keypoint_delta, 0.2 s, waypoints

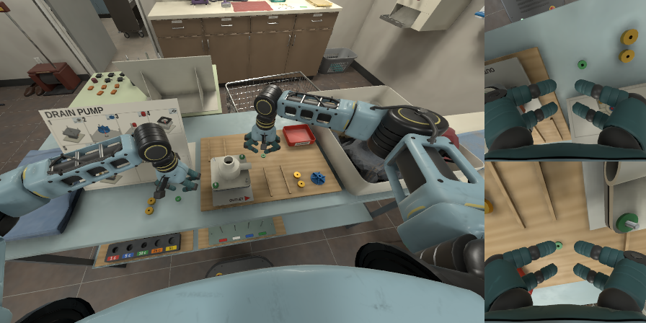R 73 492 403, 0 100 1, -100 -1 9, 21, tips 19 -18 109, 19 18 109, -19 19 109, -19 -19 109. L -201 493 248, 0 100 1, -99 0 11, 21, tips 19 19 109, 19 -18 109, -19 -18 109, -19 18 109. Base. Head -9 54. Camera 582, 0 82 58, 100 0 0

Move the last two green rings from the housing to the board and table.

R457464484491499486507499510t500500500i500500500m500500500r500500500 L565465488499501512500501483t500499499i500500500m500500500r500500500 B500500500
